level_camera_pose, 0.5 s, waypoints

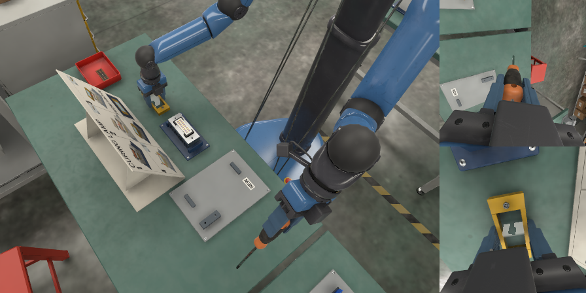R -194 988 737, 0 100 0, -78 0 -62, 50. L 146 615 161, -38 87 -32, -82 -47 -32, 31. Base. Camera 1824, 5 88 48, 100 -5 0
R451747434500600500422500438050 L537654290462587468418453468031 B500500500

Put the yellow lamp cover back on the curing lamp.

R452737433499600500422500438046 L537654290462587468418453468000
